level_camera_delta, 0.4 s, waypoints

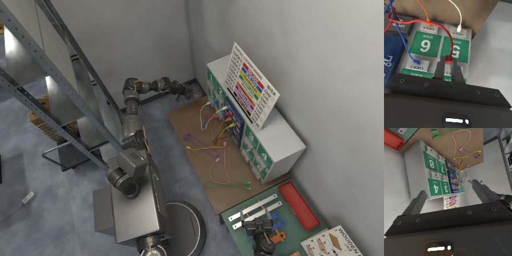R 181 1244 222, -3 57 82, -100 0 -4, 110. L -103 1388 1066, 64 73 22, -32 1 95, 15. Base. Camera 1643, -9 86 49, 100 10 0

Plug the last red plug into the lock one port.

R500500500500500500500 L527502535500490502485 B500500500
